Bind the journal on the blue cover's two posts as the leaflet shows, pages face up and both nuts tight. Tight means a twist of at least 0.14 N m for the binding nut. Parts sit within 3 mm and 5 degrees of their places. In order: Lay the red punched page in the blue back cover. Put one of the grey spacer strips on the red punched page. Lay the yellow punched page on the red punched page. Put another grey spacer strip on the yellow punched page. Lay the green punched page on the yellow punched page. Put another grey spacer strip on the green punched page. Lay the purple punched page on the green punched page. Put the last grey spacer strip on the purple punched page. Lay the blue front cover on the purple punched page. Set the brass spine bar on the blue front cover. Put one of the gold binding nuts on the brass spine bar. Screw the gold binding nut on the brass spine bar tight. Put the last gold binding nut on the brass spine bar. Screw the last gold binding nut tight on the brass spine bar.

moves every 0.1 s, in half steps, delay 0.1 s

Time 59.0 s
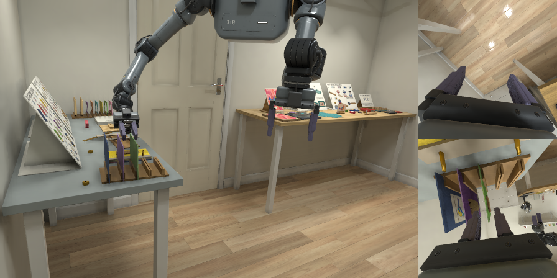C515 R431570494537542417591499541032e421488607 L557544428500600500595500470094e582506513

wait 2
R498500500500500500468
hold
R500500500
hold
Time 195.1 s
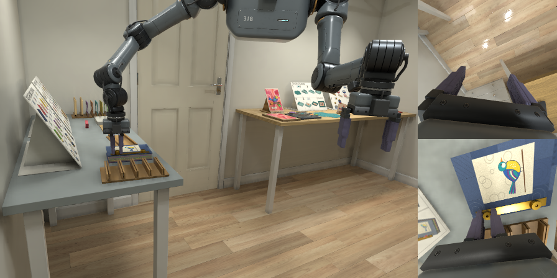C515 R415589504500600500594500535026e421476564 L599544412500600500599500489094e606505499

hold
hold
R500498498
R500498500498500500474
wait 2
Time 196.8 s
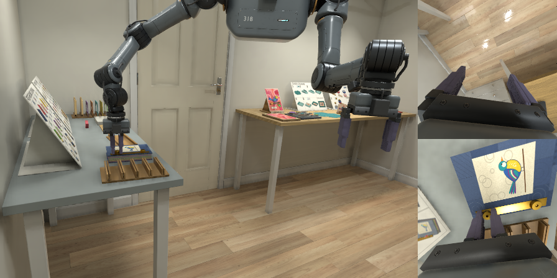C515 R415589504500600499594500535018e421476564 L599544412500600500599500489094e606505499

R500502500500558500500
R500502500500584500500
R502504500500590500500
R502504500500590500500
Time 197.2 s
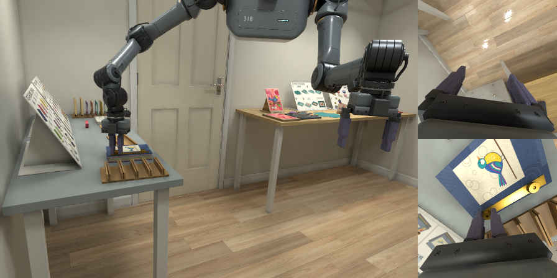C515 R415589504500600500598500481018e424480566 L599544412500600500599500489094e606505499

R502502500500592500500
R504502499500592500500
R504502499500592500500
R502502500500590500500
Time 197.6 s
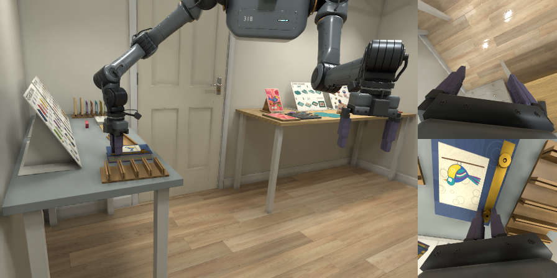C515 R415589504499600500563501422018e429486569 L599544412500600500599500489094e606505499

R502502500500590500500
R502502500498592500500
R502502498498592500500
R502502498500570500514
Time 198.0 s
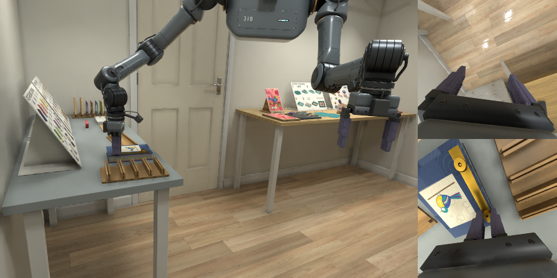C515 R415589505499600500498500400018e436493571 L599544412500600500599500489094e606505499

R502502498500532498508
hold
R502502498498500500500
R500498498498480500500
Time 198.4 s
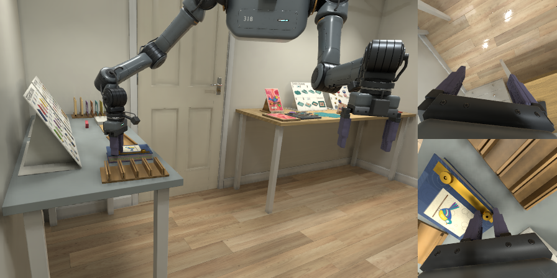C515 R415589504500600500484500401026e437494571 L599544412500600500599500489094e606505499

R500498500500442500500
R498498498500416500500
R500498498500410500500
R500498500500410500500
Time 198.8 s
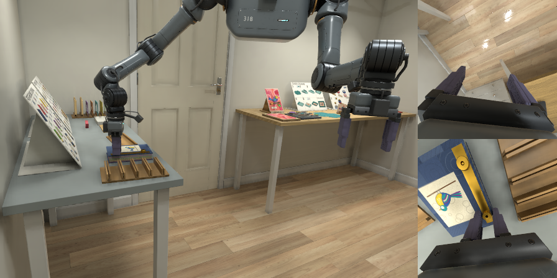C515 R415589504500600500538500407026e432489570 L599544412500600500599500489094e606505499

R500498500500410500500
R500498500500410500500
R500500500500410500500
R500500500500410500500
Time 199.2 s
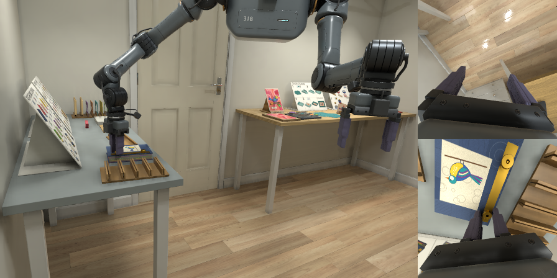C515 R415589504499600500588500453026e426483568 L599544412500600500599500489094e606505499

R500500500500410500500
R500498500500410500500
R500498500500410500500
R500500500500410500500
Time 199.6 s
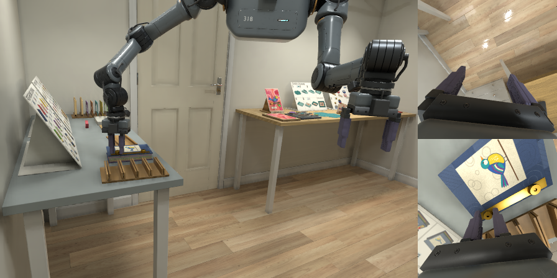C515 R415589504500600499598500520026e422477565 L599544412500600500599500489094e606505499

R500500500500410500500
R500498500500412500500
R500498500500412500500
R500500500500410500500
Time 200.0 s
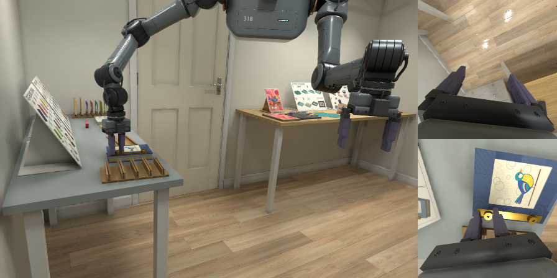C515 R415588504500600500563500577026e419472562 L599544412500600500599500489094e606505499

R500500500500410500500
R500500500500410500500
R500498500500410500500
R500500500500410500500
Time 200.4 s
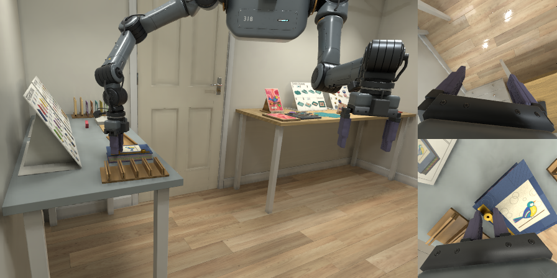C515 R415588504500600500499500600026e417469560 L599544412500600500599500489094e606505499

R500500500500410500500
R500500500500410500500
R500498500500410500500
R500498500500410500500
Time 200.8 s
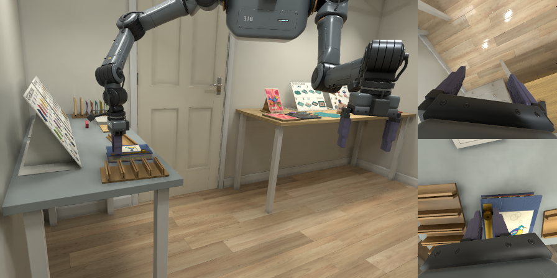C515 R415588504500600500436500576026e416466557 L599544412500600500599500489094e606505499

R500500500500410500500
R500500500500410500500
R500500500500410500500
R500500500500410500500
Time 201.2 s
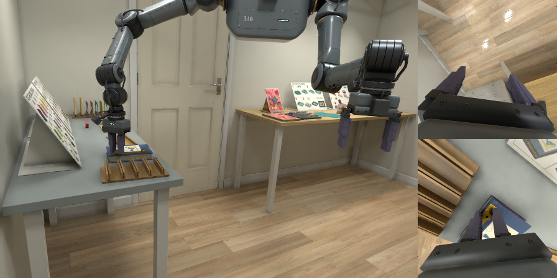C515 R415588504500600500402500518026e415465556 L599544412500600500599500489094e606505499

R500500500500410500500
R500498500500410500500
R500498500500410500500
R500500500500410500500
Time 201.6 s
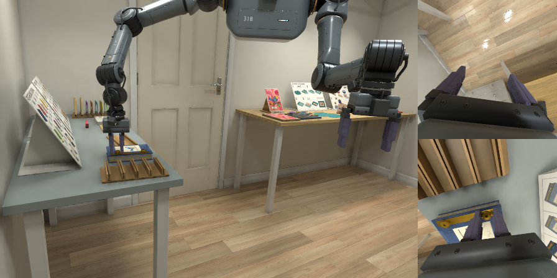C515 R415588504500600500413500451026e414463554 L599544412500600500599500489094e606505499

R500500500500410500500
R500500500500416500474
R500500500500448500500
R500500500500482500500
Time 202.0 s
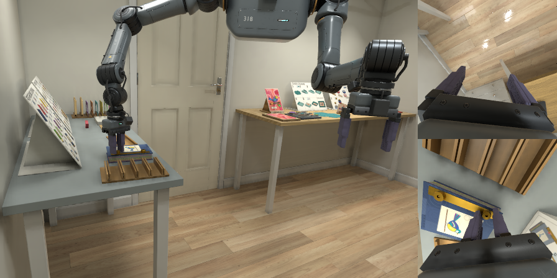C515 R415588504500600500453500412026e414462553 L599544412500600500599500489094e606505499

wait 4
R500502500
hold
hold
hold
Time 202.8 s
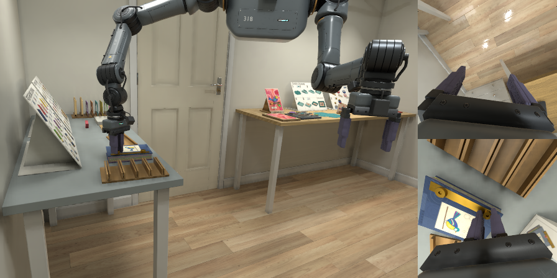C515 R415588504500600500454500411018e414462553 L599544412500600500599500489094e606505499

hold
R500504500500544500500
R500504500500588500500
R500502500500604500500
R500502500500606500500
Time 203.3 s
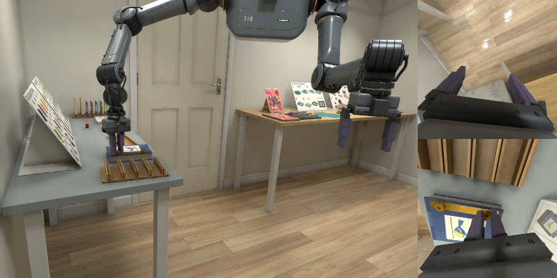C515 R415588504500600500416500446018e414463554 L599544412500600500599500489094e606505499

R500502498500606500500
R498502498500604500500
R498502498500604500500
R500502498500606500500
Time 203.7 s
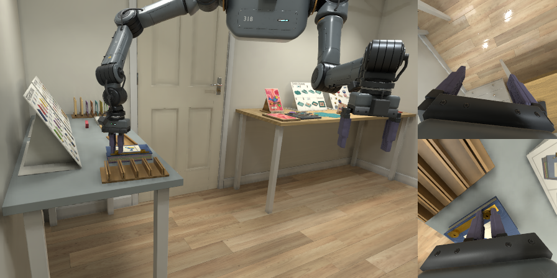C515 R415588504501600501402500522018e415465555 L599544412500600500599500489094e606505499

R500502498500606500500
R500502500500606500500
R500502500500604502500
R500502500500604502500
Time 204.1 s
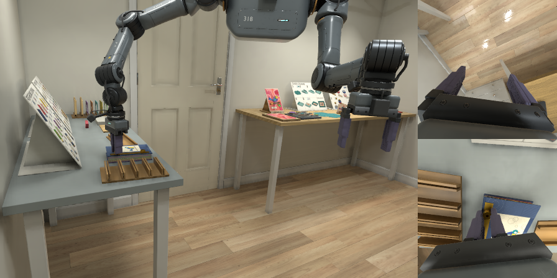C515 R415588504500600500448500585018e416467557 L599544412500600500599500489094e606505499

R500502500500604500500
R500502502500604500500
R500502502500604500500
R500502502500604500500
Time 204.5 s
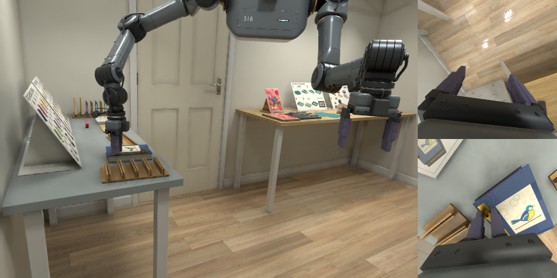C515 R415588504500600500525500597018e417469560 L599544412500600500599500489094e606505499

R500502502500604500500
R500502502500604500500
R500502502500604500500
R500502502500604500500
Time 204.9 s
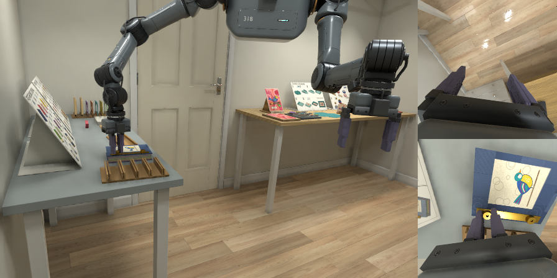C515 R415588504500600500587500550018e419473563 L599544412500600500599500489094e606505499

R500502502500604500500
R502502502500604500500e521532520
R502502502500604500500
R502502502500604500500
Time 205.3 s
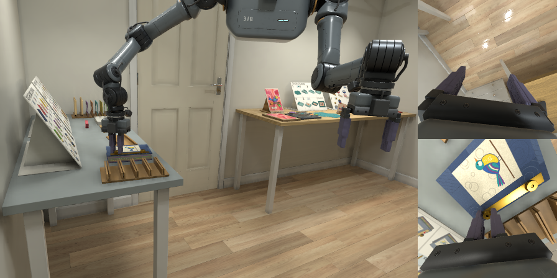C515 R415588504500600500596500473018e423479567 L599544412500600500599500489094e606505499

R500502502500604500500
R502502500500604500500
R502502500500604500500
R502502498500604500500
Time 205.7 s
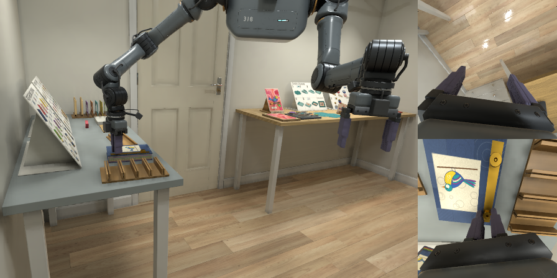C515 R415588505499600500548501412018e429486570 L599544412500600500599500489094e606505499

R502502498498602500500
R502500498498596500515
R502500498500560500508
R499500496500520500500
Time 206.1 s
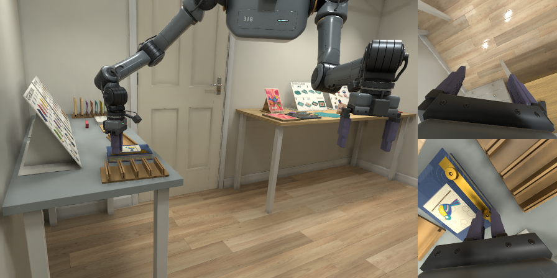C515 R415588505499600501485501401018e435493571 L599544412500600500599500489094e606505499

hold
R500500498498492500500
R500500500500456500500
R498500500500416500500
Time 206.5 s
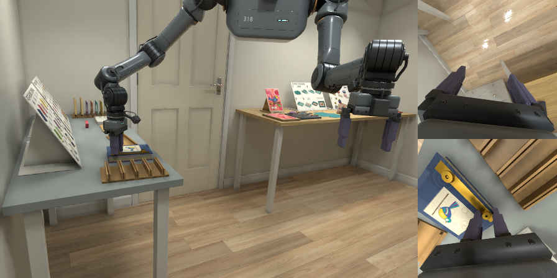C515 R415588505499600500498500400026e434492571 L599544412500600500599500489094e606505499

R498500498500398500500
R500500502500396500500
R500500502500396498500
R498500500500396498500
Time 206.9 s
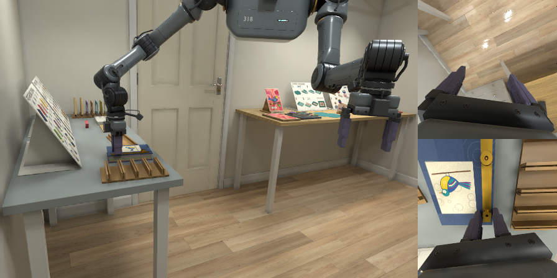C515 R415589505500600500570500428026e427484569 L599544412500600500599500489094e606505499

R498500498500398500500
R500500500500398500500
R502500500500396500500
R500500500500396500500
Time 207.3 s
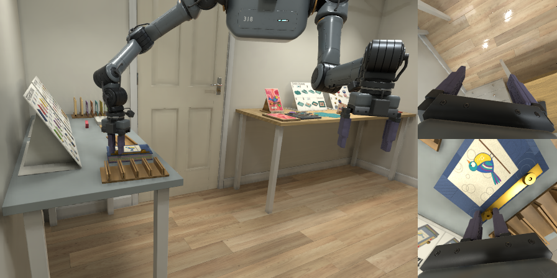C515 R415589504500600500600500499026e422478566 L599544412500600500599500489094e606505499

R500500500500396500500
R500498500500396500500
R500498500500396500500
R500498498500396500500
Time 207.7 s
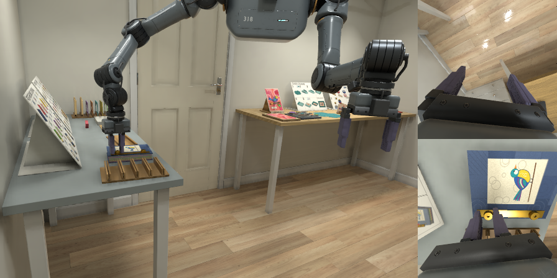C515 R415588504500600500571500571026e419472562 L599544412500600500599500489094e606505499

R502500500500396500500
R500500500500398500500
R500500500500398500500
R500498500500396500500
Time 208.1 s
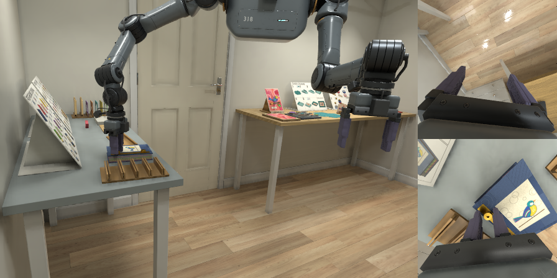C515 R415588504500600500499500600026e417469559 L599544412500600500599500489094e606505499

R500498502500396500500
R500500500500396500500
R500502500500396500500
R502502500500396500500
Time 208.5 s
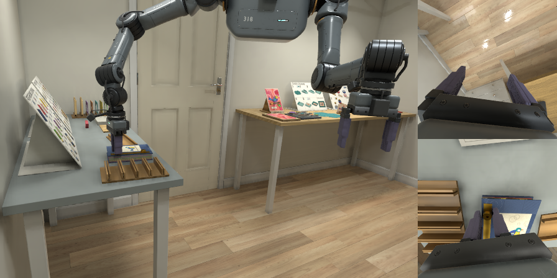C515 R415588504500600500428500569026e415466557 L599544412500600500599500489094e606505499

R502502500500396500500
R500500500500396500500
R498500500500396500500
R498500500500396500500
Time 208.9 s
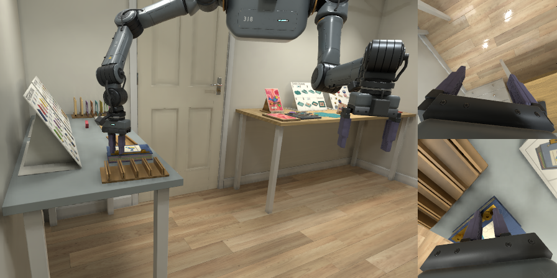C515 R415589504500600500400500497026e415464555 L599544412500600500599500489094e606505499

R502498500500396500500
R502498500500398500500
R502500498500398500500
R500500498500404500500
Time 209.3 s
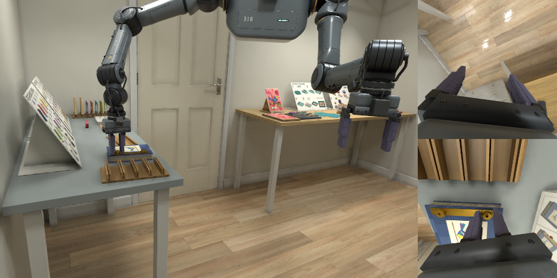C515 R416588504499600500432500427026e414462553 L599544412500600500599500489094e606505499

R500498500500440500500
R498498500500478500500
hold
R500502500502502500474
